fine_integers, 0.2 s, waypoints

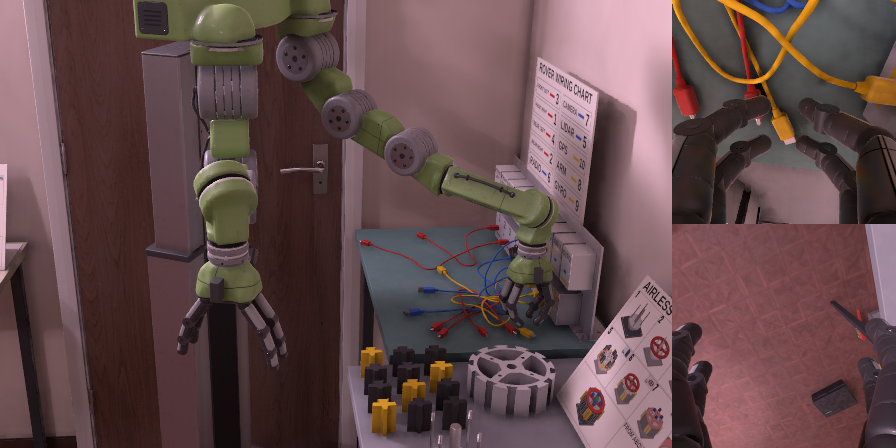R 296 -618 265, 0 0 -100, 100 7 0, 126, tips 18 -74 147, 18 74 147, -18 74 147, -18 -74 147. L 644 99 39, 0 -1 -100, 83 56 0, 21, tips 18 19 147, 18 -18 147, -18 -18 146, -18 19 147. Base. Camera 847 -1629 918, -33 87 -37, 93 36 1
29648,-61773,26478,-21401,-22964,-10,12610,1842,-7384,14667,1842,7366,14673,-1842,7366,14673,-1842,-7366,14673,64449,9873,3867,14645,27721,-99,2108,1799,1859,14698,1842,-1849,14673,-1842,-1824,14640,-1842,1864,14686,0,0,0

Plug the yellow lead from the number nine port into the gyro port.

29659,-61776,26467,-21405,-22970,-10,12610,1842,-7381,14668,1842,7362,14674,-1842,7362,14674,-1842,-7362,14674,64649,9993,3256,15850,27072,-99,2127,1786,1904,14718,1842,-1860,14668,-1842,-1855,14648,-1842,1848,14707,-13,-5,-3
